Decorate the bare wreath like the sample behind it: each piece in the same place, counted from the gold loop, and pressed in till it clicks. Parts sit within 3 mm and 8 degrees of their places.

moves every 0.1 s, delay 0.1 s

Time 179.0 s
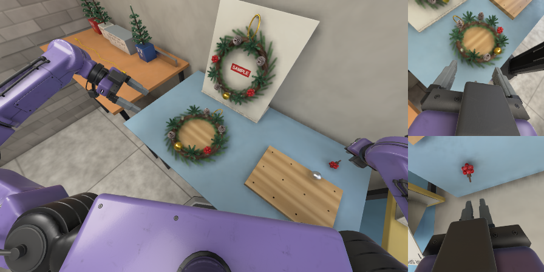C559 R642619302551577538440500580018e625595201 L443594345570571493490499400084e373566272

R505525501
R502517501
hold
hold
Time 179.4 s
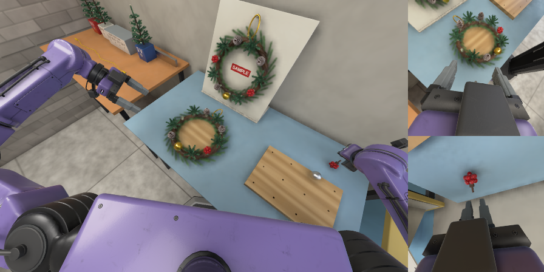C559 R643627303551576539440500580018e624596199 L443594345570571493490499400084e373566272

hold
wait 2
R500502500
R501506499e499504500
R502512499
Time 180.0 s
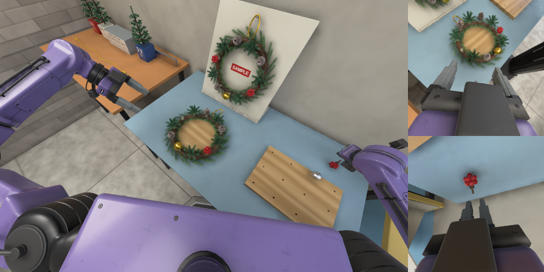C559 R643627303552576539440500580018e624596199 L443594345570571493490499400084e373566272

R504517498500501500500
R505519500
R505519500
R504515502
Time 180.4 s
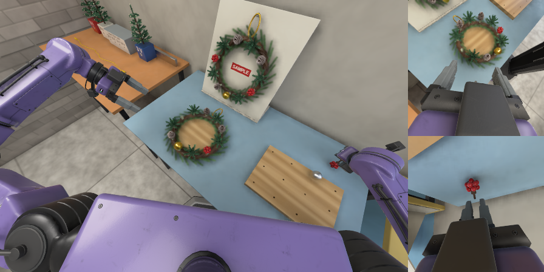C559 R645631302552576538440500580018e623596198 L443594345570571493490499400084e373566272

R504510502
R503506501
hold
R500501500
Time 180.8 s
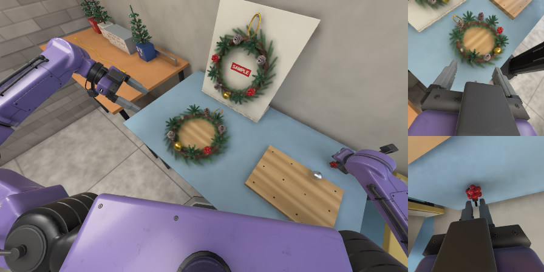C559 R646635303552576538440500580018e623596198 L443594345570571493490499400084e373566272

hold
hold
R500499500499500500492
hold
hold
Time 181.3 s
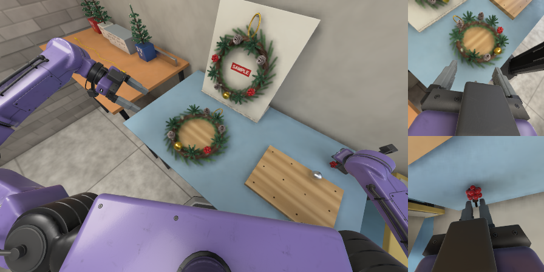C559 R646636303552577538440500580017e624596198 L443594345570571493490499400084e373566272

R500500500500500500496
hold
R500500500500500500497
hold
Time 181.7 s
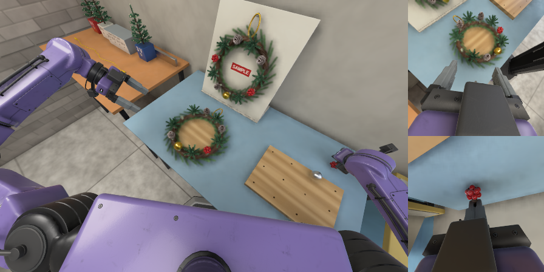C559 R646636303552577538440501580005e624595199 L443594345570571493490499400084e373566272

hold
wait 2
R500497500
R500493500
R499484500e499503501
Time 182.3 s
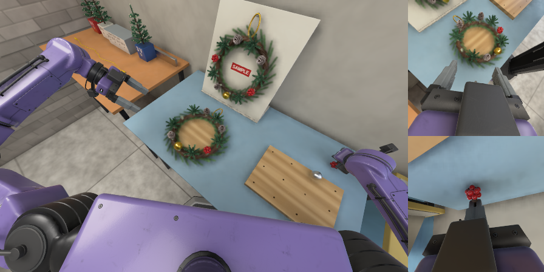C559 R646635303552577538440501580004e624595199 L443594345570571493490499400084e373566272

R499475500
R499465500
R497458501500501501500
R491456503499502506500
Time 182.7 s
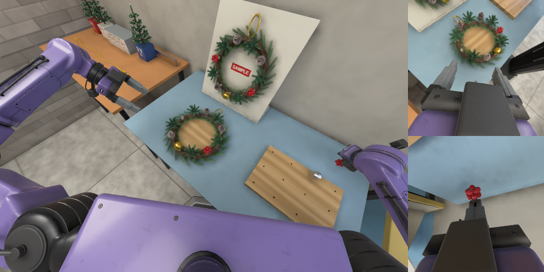C559 R646627303552577538440501580004e624596199 L443594345570571493490499400084e373566272

R482458504497504511500
R471465504496506515500
R461472505495507518500
R453481505495507519500
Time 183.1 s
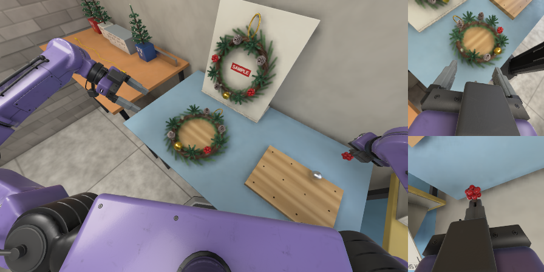C559 R639613304544583534444496583004e628591205 L443594345570571493490499400084e373566272

R449488505494507520500
R448492505494507520500 L502499499
R448494506494508521500 L505498498
R447494506494508521500 L511497497
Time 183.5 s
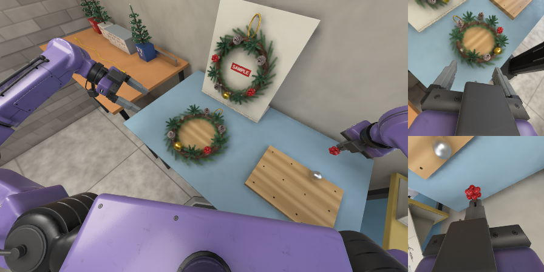C559 R623609306527593526453489588004e633582214 L443594345570571493490499400084e373566272

R446494506495508521500 L518495495
R445494506495508521500 L526493492
R445494506495508521500 L531492489500501500492
R445494505495508521500 L535491487
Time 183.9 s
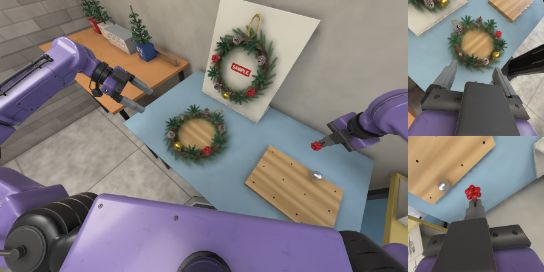C559 R605607308506598518464485592004e635574223 L450592343570571493490499400084e373565273

R445493505495508521500 L537491486500501500492
R446492506495507521500 L537491486
R446491507495507521500 L536491486500501500492
R446492508495508521500 L536490486
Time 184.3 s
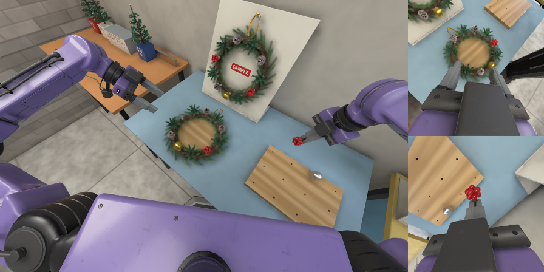C559 R587604310485598513476484596004e636568230 L462589339570571492489499401060e375563276

R446492508495508521500 L535490486500501500492
R446491508495508521500 L535489486
R446490509495508521500 L535489486501501500496
R446489509495508521500 L536490486
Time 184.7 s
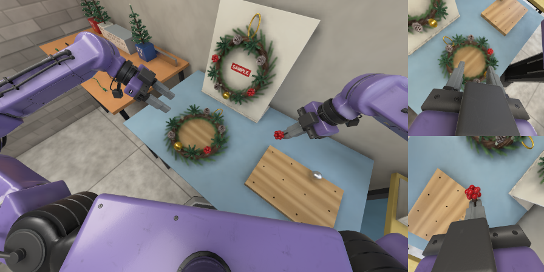C559 R569601312464593509488485598004e635562237 L474586334569571491488499401048e377560279

R447490508495508521500 L536491486e511491515
R447490508495508521500 L536491486
R448491508495508521500 L536490486
R447490509495508521500 L536489486500501500500
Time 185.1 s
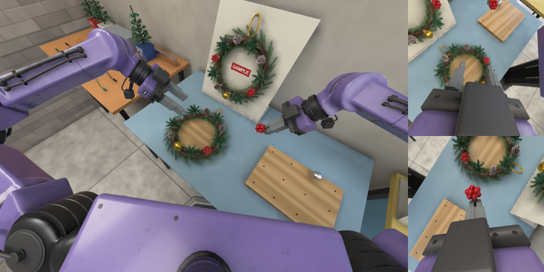C559 R551598315445583508499490599004e633558243 L486583330569572492488500401048e381556284

R447490509495508521500 L537489486
R447490509495508521500 L537490486
R448491509496508520500 L537491487
R455493508497506514500 L533492489
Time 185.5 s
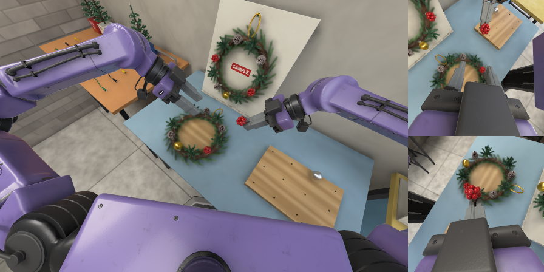C559 R534594318428569509509497600004e631555251 L498579325569572491487500401048e386551290

R463494507 L527493491e516490513
R474496505 L519495493
R482498503500501502500 L512496495
L506498497
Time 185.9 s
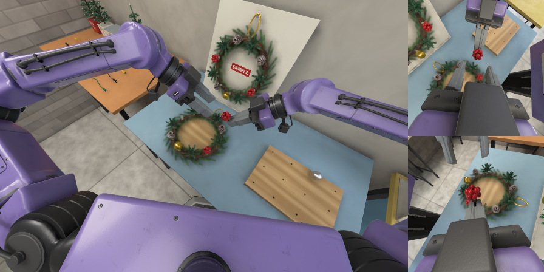C559 R522593320422562510513500599004e628553258 L507577322569572491487500401048e392547295

L503499498500501500500
R499500500
hold
hold
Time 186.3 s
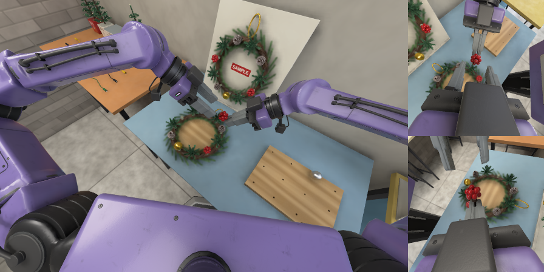C559 R520593320422561511514500599004e627552260 L508577322569572490486500401048e393546295

hold
hold
L504504500
L508509499
L514515498
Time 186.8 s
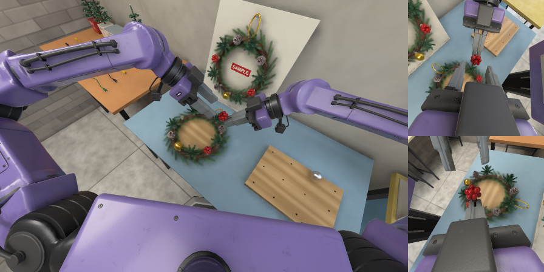C559 R520593320422561511514500599004e627552260 L509577322569572490486500401048e393546296

L519518497500500499500
L521520497
L520519498
L515515498
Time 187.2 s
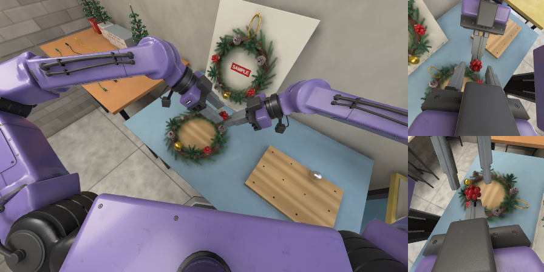C559 R520593320422561511514500599004e627552260 L515583321569572490486500401048e397546299

L510511499
hold
hold
L501500500
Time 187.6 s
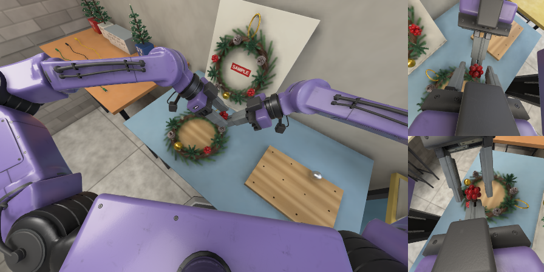C559 R520593320422561511514500599004e627552260 L518587320569571490486500401048e400546301

hold
L501500500500500500492
hold
L500500500500500500492
hold
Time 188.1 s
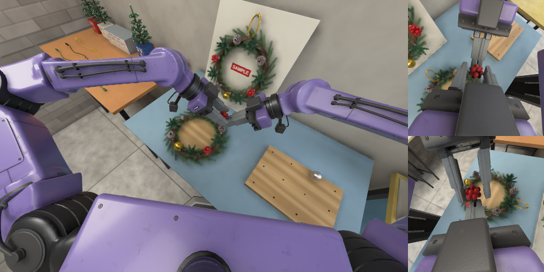C559 R520593320422561511514500599004e627552260 L518587320569571490486500401032e400546301

L500500500500500500492
hold
L500500500500500500492
hold
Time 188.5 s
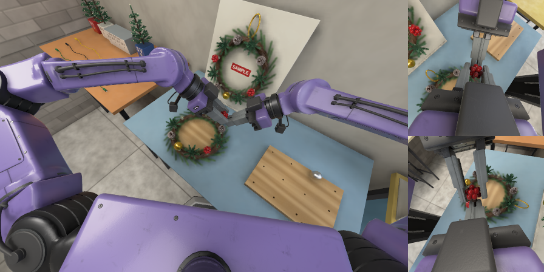C559 R520593320422561511514500599004e627552260 L518587320569571490486500401029e400546301

L500500500500500500492
hold
hold
R500500500500500500515
R500500500500500500514
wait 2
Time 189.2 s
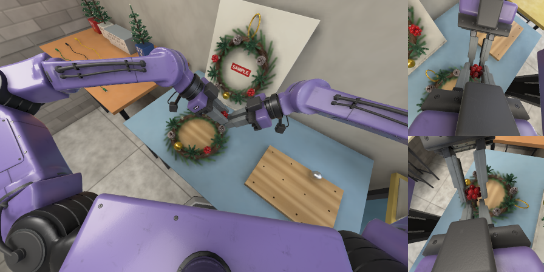C559 R520593320422561511514500599018e627552260 L518587320569571490486500401029e400546301

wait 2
R501500499 L498498500
R503500499 L496496500
R506501499 L491492502
R509502499500500499500e505507494 L486490504
R514504498500501498500 L479490509499497502500e488503491
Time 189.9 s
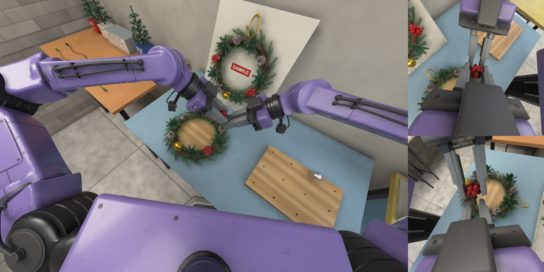C559 R521593320422561511514500599018e627553259 L517586321569571490486500401029e399546300

R517505498499503496500 L473493514498494505500
R520505498499506494500 L470501520497491509500
R521505498498507492500 L471508523496488512500
R522506499498508491500 L472513525496486514500
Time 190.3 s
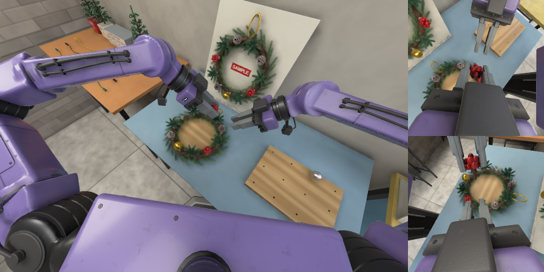C559 R526594319424564513517500599018e629555255 L509584325567574492491497400029e395547297

R522505499498508491500 L473516526496485515500
R520504499499508492500 L474518526496485515500
R516503499499506494540 L475518526496485515500
R511503499499504495540 L475519525496485515500e509492503
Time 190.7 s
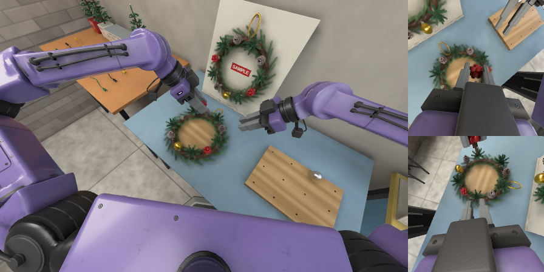C559 R533596319432571518526500597018e631554250 L500588333555584498509492401029e395543296

R507502500499503497540 L475519525496485515500
R504501500499502498540 L474520526496484515500
R502500500500501499535 L474519526496485515500
L474518525496485515500
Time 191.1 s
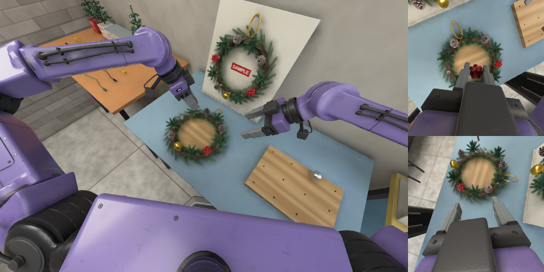C559 R536596319436574520530500595088e631554248 L492595342540592502527490404029e398540297

R500500500 L475517525496485515500
L475518525496485515500
L475520524496485515500e517496510
L476524522496485514500
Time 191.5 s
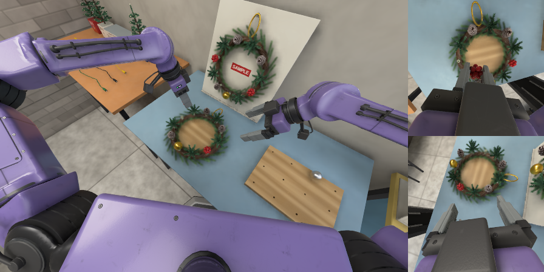C559 R537596319437574521530499595094e631554248 L483601350523597503545492411029e404537299

L479528519496485514500
L483531515496485514500
L487533511497486513500
L491534507498490510500
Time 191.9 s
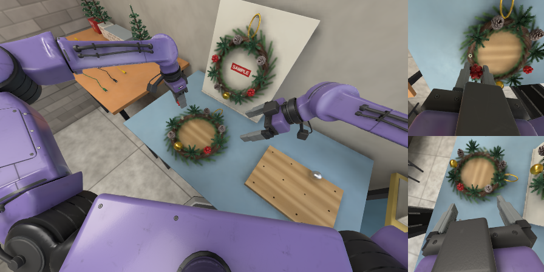C559 R537597319437574521530499595094e631554248 L476610357507600500561496421029e410537303

L494535503e509511510
L497532501
L498527500
L499519500
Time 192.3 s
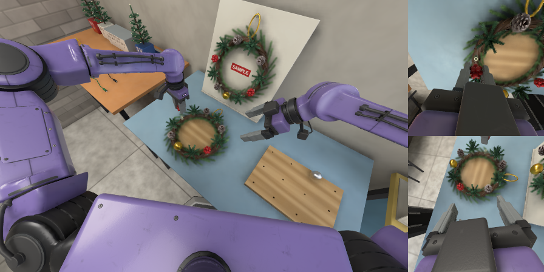C559 R536597319436574521530500595094e631554248 L473621359498600498568500426029e415540307

L500513499
hold
hold
hold
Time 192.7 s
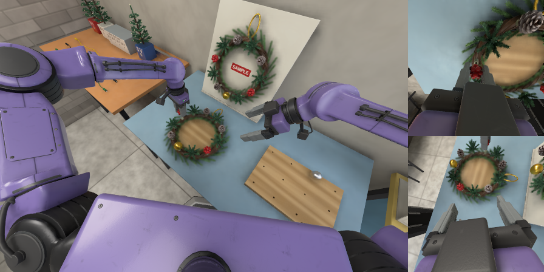C559 R536597319436574521530499595094e631554248 L473627359498600498568500426029e415542308

hold
L500500500
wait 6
L500501500
L500502500
L500504500
L501505500
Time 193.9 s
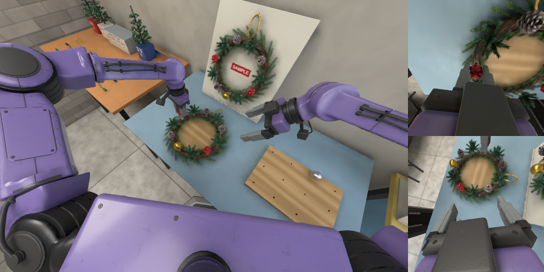C559 R536597319436574521530499595094e631554248 L473627359498600498568500426029e415542308

L501505500
L500505500
L500505500
L500505500
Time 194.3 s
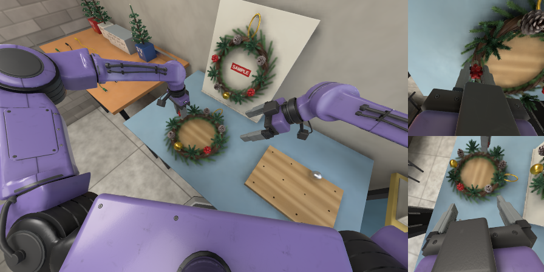C559 R536597319436574521530500595094e631554248 L473629359498600498568500426029e416543308

L500505500
hold
hold
hold
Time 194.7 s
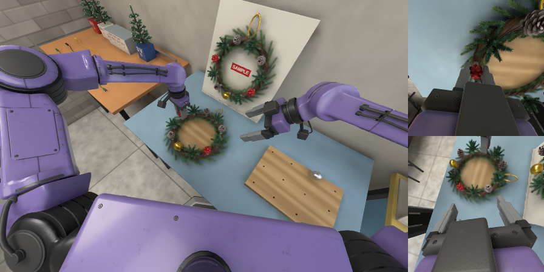C559 R536597319436574521530500595094e631554248 L473631359498600498568500426029e416543309

hold
L500501500
L500503500
L500506500
L500507500
L500509500
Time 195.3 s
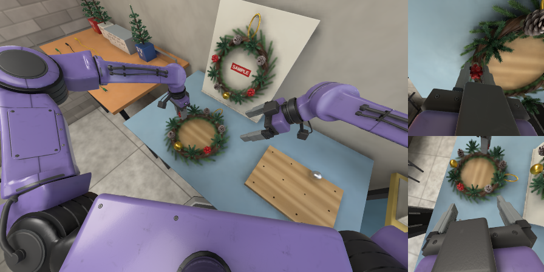C559 R536597319436574521530499595094e631554249 L473631359498600498568500426029e416544309

hold
L499507500
hold
hold
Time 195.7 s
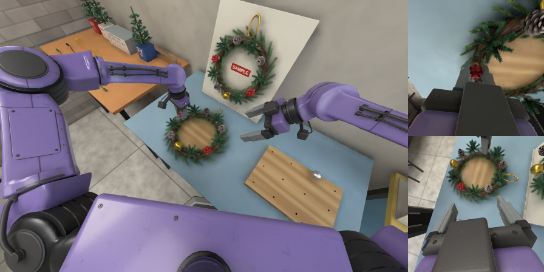C559 R536597319436574521530499595094e631554249 L473631359499600499568500426029e416544310

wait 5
L500502500
L500503500
L500502500
L500501500
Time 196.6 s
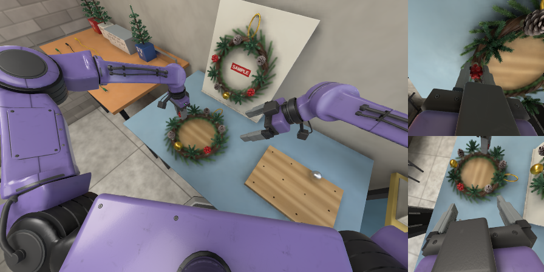C559 R536597319436574521530499595094e631554249 L474631359498600499568500426029e416543309

L500499500
L500498500
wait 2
L500498500
hold
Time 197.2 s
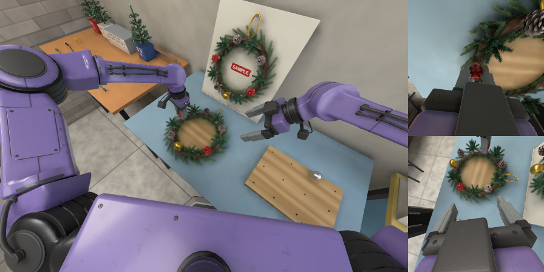C559 R536597319436574521530500595094e631554248 L473631359498600499568500426029e416543309

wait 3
L500500499
L500500499500500499515
L500501499500500499513
hold
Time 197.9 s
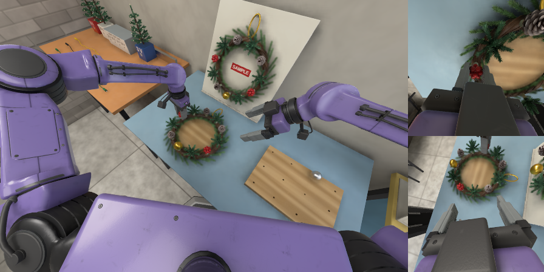C559 R536597319436574521530500595094e631554248 L473631359498600499568500426044e416543309

L500500500499500500500
L500500500
hold
hold
